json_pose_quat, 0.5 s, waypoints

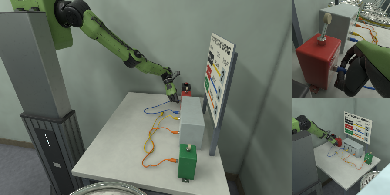R 272 -658 897, -1 -41 -91, -100 -8 5, 1, tips 19 35 105, 20 57 107, 6 45 62, -10 44 55. Base. Camera -676 -713 1406, 86 25 -45, 26 -96 -2
{"arm": {"position": [0.272, -0.658, 0.897], "rotation": [0.161, 0.723, -0.658, 0.138], "gripper": 0.001, "thumb": [0.019, 0.035, 0.105], "index": [0.020, 0.057, 0.107], "middle": [0.006, 0.045, 0.062], "ring": [-0.010, 0.044, 0.055]}, "base": [0.000, 0.000, 0.000]}

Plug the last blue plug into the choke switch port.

{"arm": {"position": [0.271, -0.657, 0.897], "rotation": [0.161, 0.723, -0.658, 0.137], "gripper": 0.000, "thumb": [0.020, 0.037, 0.104], "index": [0.019, 0.053, 0.105], "ring": [-0.010, 0.043, 0.056]}}
